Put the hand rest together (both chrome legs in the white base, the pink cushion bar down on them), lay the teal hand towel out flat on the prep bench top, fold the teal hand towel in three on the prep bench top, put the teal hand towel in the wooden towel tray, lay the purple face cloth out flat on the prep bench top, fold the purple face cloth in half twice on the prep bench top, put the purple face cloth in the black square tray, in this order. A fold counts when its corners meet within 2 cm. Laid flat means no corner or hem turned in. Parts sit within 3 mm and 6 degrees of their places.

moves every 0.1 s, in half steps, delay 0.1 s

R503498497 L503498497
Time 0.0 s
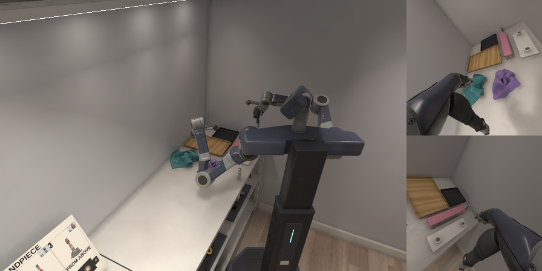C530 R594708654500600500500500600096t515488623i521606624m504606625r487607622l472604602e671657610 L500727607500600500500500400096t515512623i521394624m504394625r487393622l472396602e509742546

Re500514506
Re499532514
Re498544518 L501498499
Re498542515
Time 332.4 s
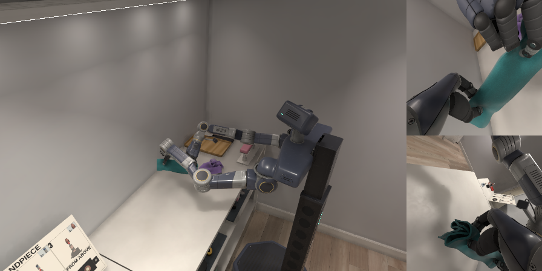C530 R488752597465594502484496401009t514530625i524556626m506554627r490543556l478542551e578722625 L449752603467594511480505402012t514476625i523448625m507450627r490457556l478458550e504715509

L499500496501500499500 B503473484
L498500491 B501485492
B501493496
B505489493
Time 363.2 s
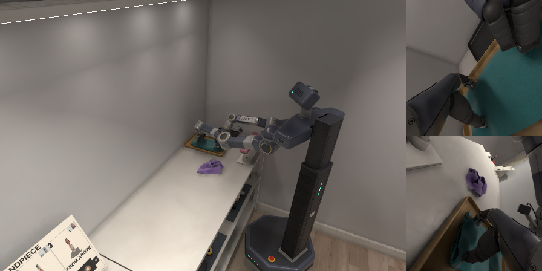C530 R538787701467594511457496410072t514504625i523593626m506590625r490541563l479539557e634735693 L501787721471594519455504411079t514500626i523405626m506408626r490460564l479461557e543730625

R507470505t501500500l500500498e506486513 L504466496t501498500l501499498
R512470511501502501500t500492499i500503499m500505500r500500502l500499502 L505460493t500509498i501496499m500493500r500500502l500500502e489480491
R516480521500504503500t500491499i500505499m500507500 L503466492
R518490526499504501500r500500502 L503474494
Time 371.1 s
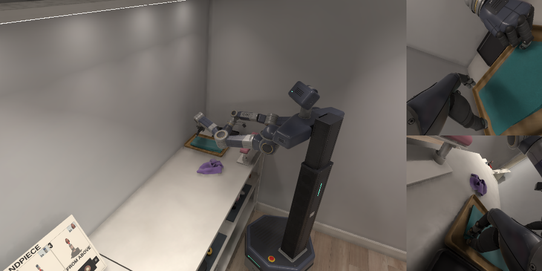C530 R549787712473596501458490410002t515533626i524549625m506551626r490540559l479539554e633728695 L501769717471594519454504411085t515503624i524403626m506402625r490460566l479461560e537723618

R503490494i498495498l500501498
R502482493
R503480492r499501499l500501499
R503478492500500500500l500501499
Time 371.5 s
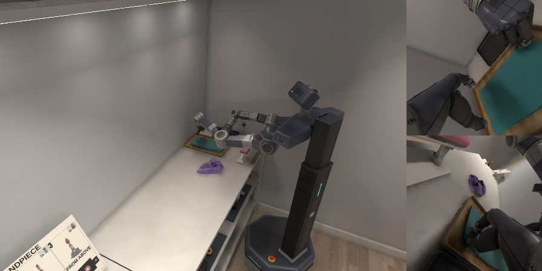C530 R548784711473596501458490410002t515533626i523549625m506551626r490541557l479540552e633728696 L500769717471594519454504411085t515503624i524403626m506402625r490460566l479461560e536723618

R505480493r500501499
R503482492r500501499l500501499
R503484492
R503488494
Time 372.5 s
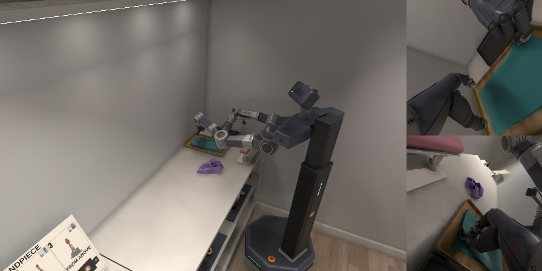C530 R548779710473596501458490410002t515533626i523549625m506551626r490543556l478542551e635729698 L500769717471594519454504411085t515503624i524403626m506402625r490460566l479461560e536723618

R507500499
R507504502503500503500
R507508505503500506500
R507512507503500506500
R508514509501500504500
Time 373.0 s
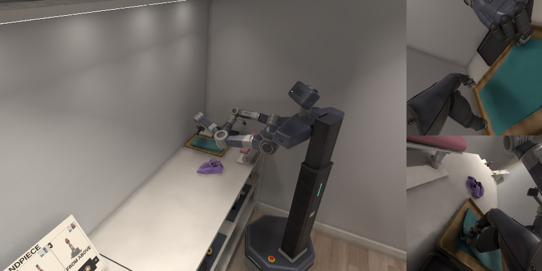C530 R548781711471596503459490409002t515533626i523549625m506551626r490543556l478542551e637730698 L500769717471594519454504411085t515503624i524403626m506402625r490460566l479461560e536723618

R508516506501500504500
R507516505
R506514503
R506512500
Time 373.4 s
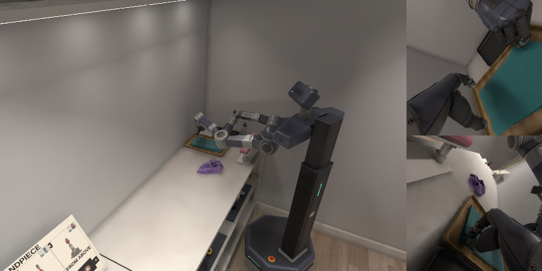C530 R548785713469595503459490409002t515533626i523549625m506551626r490543556l478542551e638732698 L500769717471594519454504411085t515503624i524403626m506402625r490460566l479461560e536723618

R506510500
R506506500
R504502499
hold
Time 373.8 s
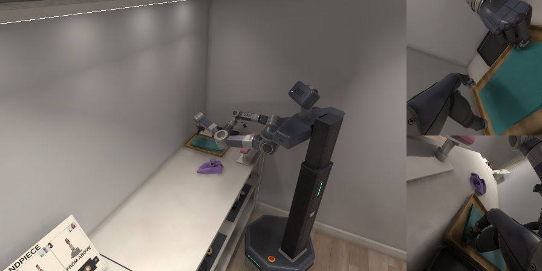C530 R549787714469595503459490409002t515533626i523549625m506550626r490543556l478542551e637732698 L501769717471594519454504411085t515503624i524403626m506402625r490460566l479461560e536723618

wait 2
Rt501513496i500500499m500499498r500499502l500499501
Rt500503498i501509501m501508499r500499503l501498505
Rt500496499i500511500m501514500r500498508l500499506
Rt500495499i500517501m500514500r500499505l501499507
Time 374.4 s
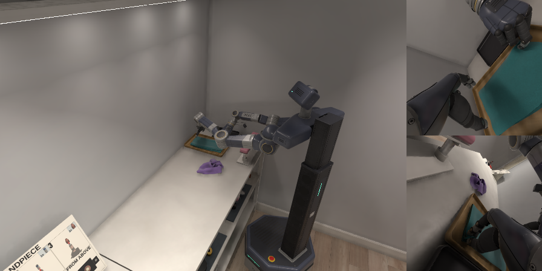C530 R549787714469595503459490409005t515533625i523552626m506555625r490542558l478540554e636731697 L501769717471594519454504411085t515503624i524403626m506402625r490460566l479461560e537723618

Rt500494499i500517499m500508500
Rt500497500i501514498r500500502l501499503
Rt500499500i501508497r500500502
Rr500500502
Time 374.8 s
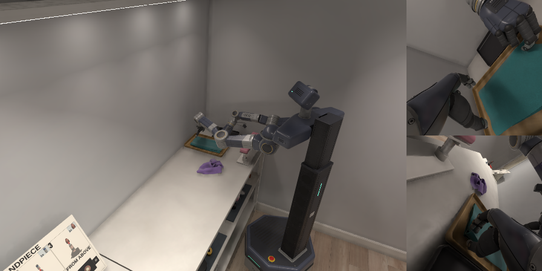C530 R548787714469595503459490409025t515528624i523569625m506566625r490541564l479539559e636732697 L501769717471594519454504411085t515503624i524403626m506402625r490460566l479461560e537723618

Rt500501500i500501499r500500502
Ri500496502
Ri500494502
Ri500495502
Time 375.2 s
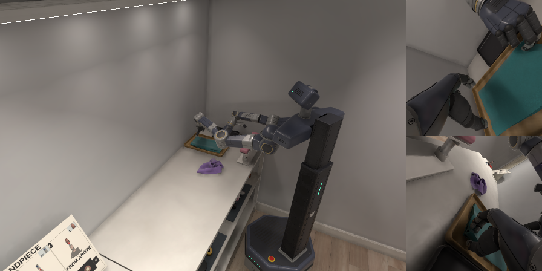C530 R548787714469595503459490409024t515528624i524570624m506566625r490540566l479539560e636732697 L500769717471594519454504411085t515503624i524403626m506402625r490460566l479461560e536723618

Ri500496501
hold
hold
R506496497
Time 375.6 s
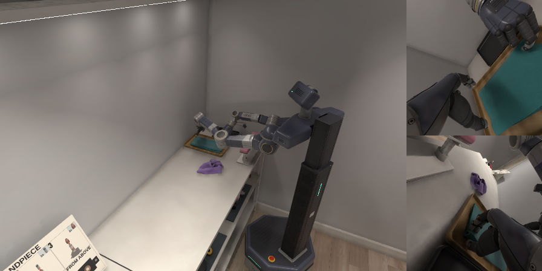C530 R548787714469595503459490409022t515528625i524565626m506566625r490540566l479539560e636732697 L500769717471594519454504411085t515503624i524403626m506402625r490460566l479461560e536723618

R506494497
R506490497
R506484497i499500499
R504478499i500500499
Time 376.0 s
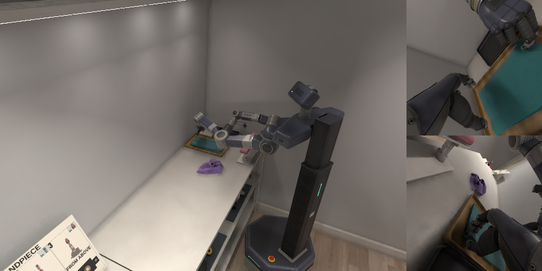C530 R549786713469595503459490409022t515528625i524565626m506566625r490540566l479539560e637732698 L500769717471594519454504411085t515503624i524403626m506402625r490460566l479461560e536723618

R504476499i500501500
R504478496
R506484497
R506488497
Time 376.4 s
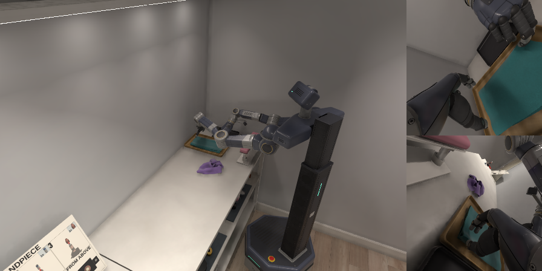C530 R549781713469595503459490409022t515528625i524565626m506566625r490540566l479539560e638731699 L500769717471594519454504411085t515503624i524403626m506402625r490460566l479461560e536723618

R504490499
R504494499
hold
hold
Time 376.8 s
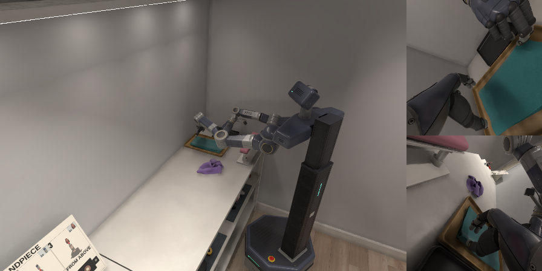C530 R549780714469595503459490409022t515528625i524566626m506566625r490540566l479539560e638731700 L500769717471594519454504411085t515503624i524403626m506402625r490460566l479461560e536723618

R503496500t500496500i500504500m500504500 L505494490t500495500i500503500m500505500
R501492501501502501500t500488500i500512500m500512500e500492506 L505490482499498499500t500487500i500511500m500512500
R497486503506504503500t500480500i500520500m500520500 L503484470t500487500i500511500m500512500e486494475
R495480510507506505500t500475500i500525500m500525500 L502478460497496497500t500488500i500511500m500512500
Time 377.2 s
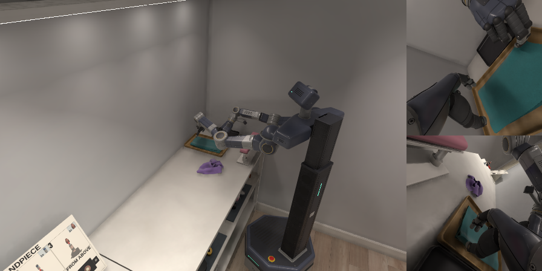C530 R548779714468595505458490410037t515521625i524573626m506573625r490540566l479539560e639730700 L501768715472594518455503411070t515495624i524410626m506410625r490460566l479461560e535723615

R492476512507508505500t500477500i500522500m500522500 L501472450499494496500t500495500i500511500m500510500
R492478515508508506500m500514500 L503468444499494496500t500496500i500504500m500505500
R492476518508510506500 L504466442496494496500t500497500i500505500m500504500
R492476518508510506500 L504468445496494496500t500496500
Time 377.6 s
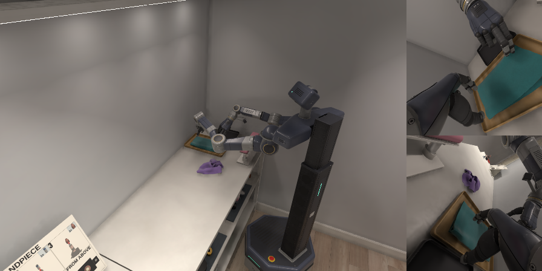C530 R546774718465593512453494412088t515495625i524599626m507598625r490540566l479539560e640729702 L501761704473595516459503409051t515487624i524420626m506421625r490460566l479461560e531721604

R493476517508508506500 L506474441497496494500i500503500m500502500r500500499e488490451
R493478517505508506500 L507478437499496493500i500501500r500499500
R496482514504508504500 L506484432500494492500
R497486511503506503500 L506490432502494493500
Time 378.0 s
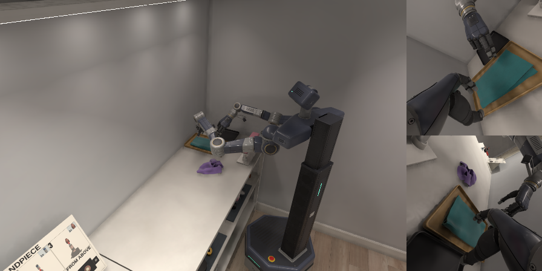C530 R543769722463591519447496415089t515495625i524599626m507599625r490540566l479539560e642728703 L501756690477596513463504407046t515484624i524423626m506423625r490460566l479461560e528720591

R497488511501506504500 L509492435502494493500
R495490510503508506500 L512494438502494490500e504508445
R495490512504508504500 L513494440502494490500
R494490511503506503500 L512494438502496493500
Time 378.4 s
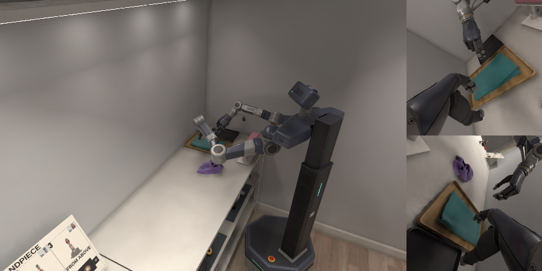C530 R541767725461589523443496418089t515495625i524599626m507599625r490540566l479539560e642728704 L503755676482597514468508406046t515484624i524423626m506423625r490459566l479461560e528723576

R492488510501506504500 L510492437503496492500
R494488511501508504500 L512490435503494492500e514508447
R496488514503508503500 L512490435502494493500
R496488514504506504500 L512490438500494492500
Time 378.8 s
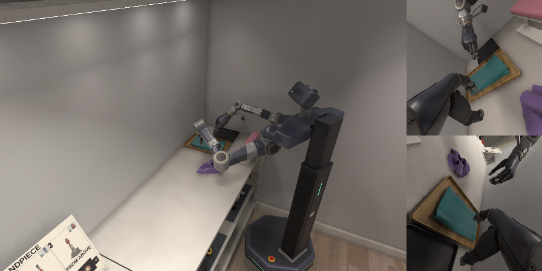C530 R539765728460588526439496421089t515495625i524599626m507599625r490540566l479539560e641726703 L505754662487598516472512405046t515484624i524423626m506423625r490459566l479461560e531725563

R495488512503506506500 L510492437502494490500
R492490512501508504500 L506494435503496492500e522510453
R494490511503506503500 L504494442502496493500
R495490510503506503500 L505494452500496494500
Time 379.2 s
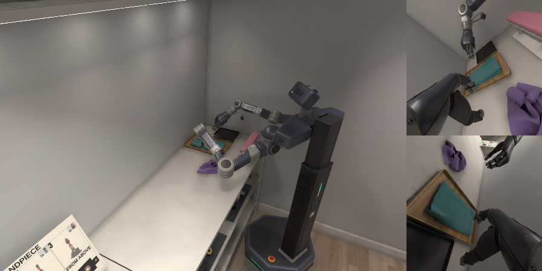C530 R537763732459586529435495424089t515495625i524599626m507599625r490540566l479539560e640725703 L507752648493598518477515404046t515484624i524423626m506423625r490459566l479461560e537728551

R498492507 L507494466
R503494503 L507496481500498497500
L505498490
hold
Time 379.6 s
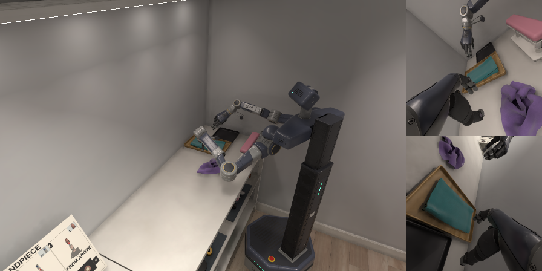C530 R536761733459586531433495426089t515495625i524599626m507599625r490540566l479539560e639724703 L507751641495598518480516403046t515484624i524423626m506423625r490459566l479461560e540729546

hold
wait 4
L501498501
hold
hold
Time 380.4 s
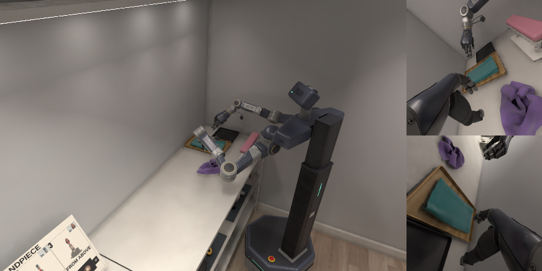C530 R536761733459586531433495426089t515495625i524599626m507599625r490540566l479539560e640724703 L507752641495598518480516403046t515484624i524423626m506423625r490459566l479461560e540729546

hold
L507500505
L512504511500502500500
L520510522501504499500
R503498500 L525514534501504499500
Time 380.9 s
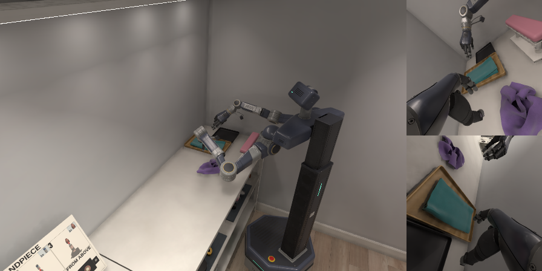C530 R536761733459586531433495426089t515495625i524599626m507599625r490540566l479539560e640724703 L509752643496598518479517404046t515484624i524423626m506423625r490459566l479461560e540730547

L529516544501504499500e489504524
L531516550501506499500
L534514550503506497500
L534516550503506497500
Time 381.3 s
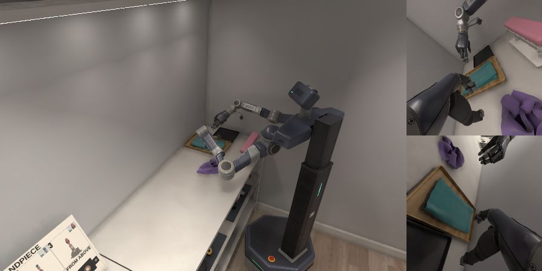C530 R536761733459586531433495426089t515495625i524599626m507599625r490540566l479539560e639724703 L515756653498598519475518405046t515484624i524423626m506423625r490459566l479461560e538731551

L531518550503506500500
L531520550503506500500e488506535
L530520551503506497500
L529518550503504497500
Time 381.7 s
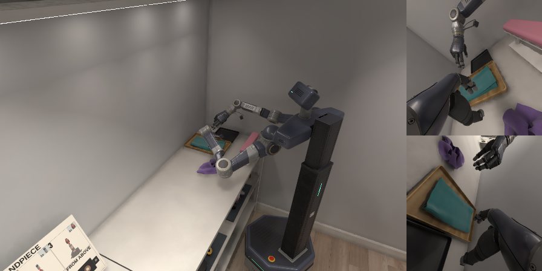C530 R536761733459586531433495426089t515495625i524599626m507599625r490540566l479539560e639724703 L521761665500598521471520406046t515484624i524423626m506423625r490459566l479461560e535734559

L529516547501504499500
L529516547501506499500
L532518547504506499500e492508539
L532518547504506499500
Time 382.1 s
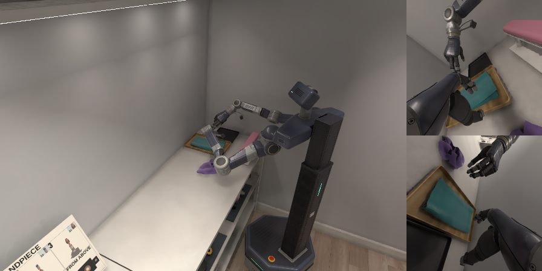C530 R536761733459586531433495426089t515495625i524599626m507599625r490540566l479539560e639724703 L528765676503597522467522408046t515484624i524423626m506423625r490459566l479461560e534736567

L532520547501506499500
L533522548501506499500
L533524548503506497500
L533526548503506497500e503512543
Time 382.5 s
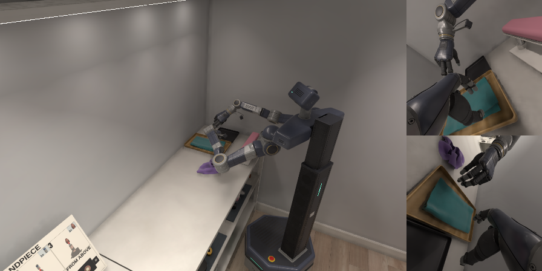C530 R536761733459586531433495426089t515495625i524599626m507599625r490540566l479539560e639724703 L534770687506597523464524410046t515484624i524423626m506423625r490459566l479461560e533738576

L533528543503504497500
L531532534503504494500
L527534527503504494500
L522532521
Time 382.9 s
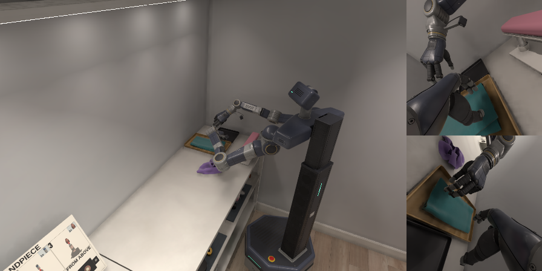C530 R536761734459586531433495426089t515495625i524599626m507599625r490540566l479539560e639724703 L541777696510596525461527412046t515484624i524423626m506423625r490459566l479461560e534742584

L514524509501502499500
L507516502
hold
L501500499
